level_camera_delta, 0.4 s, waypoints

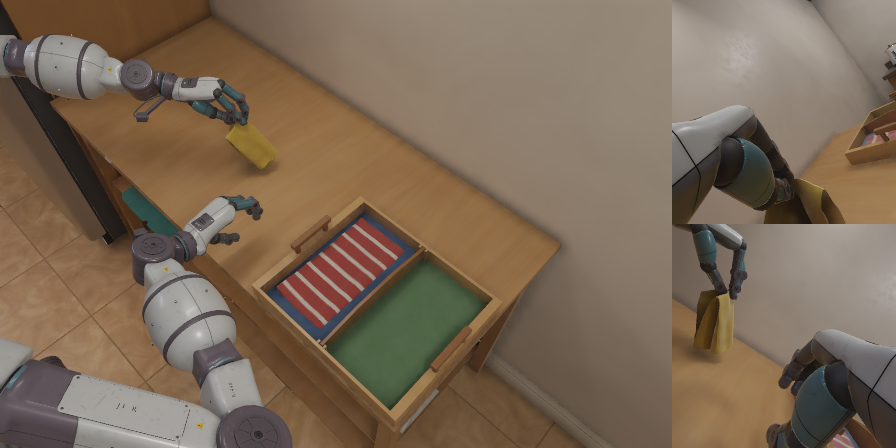R -231 1026 746, 40 82 40, 58 -57 58, 50, tips 21 23 153, 30 93 155, 6 94 154. L -252 941 1009, 67 74 -7, -74 67 8, 0, tips 18 -46 154, 26 -63 155, 5 -62 155. Base. Camera 1114, -1 81 59, 100 1 0

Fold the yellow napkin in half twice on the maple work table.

R500500500500500500501t500500500i500499500m500500500 L501503510499483489500t506472490i502519493m501509495 B500500500
